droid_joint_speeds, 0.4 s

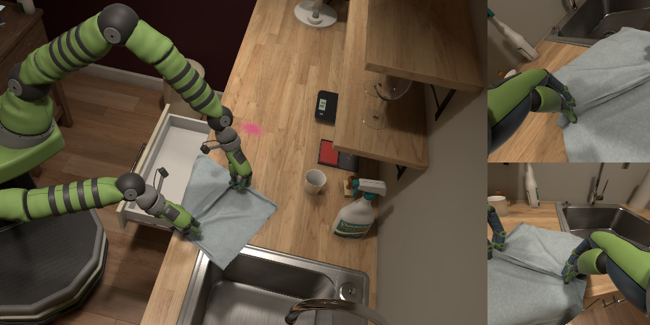R joints -27 108 88 42 51 -53 -112, 608 485 929, -10 42 -90, 95 31 4, 0, tips 9 36 145, 19 47 144, 6 52 144. L joints 29 31 -22 94 46 18 -70, 549 676 927, -8 -2 -100, -95 -31 8, 0, tips 14 -30 147, 23 -44 144, 4 -42 144. Torso joints 523. Camera 1200 160 2098, -48 40 -79, 54 84 10

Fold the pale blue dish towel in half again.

[-0.01, -0.07, 0.01, 0.06, 0.03, -0.08, 0.02, 1.00, 0.000, 0.000, 0.000, 0.000, 0.000, 0.000, 0.000, 0.000, 0.000, -0.10, -0.08, -0.13, -0.01, -0.10, 0.10, 0.12, 1.00, 0.000, 0.000, 0.000, 0.000, 0.000, 0.000, 0.000, 0.000, 0.000, 0.001]
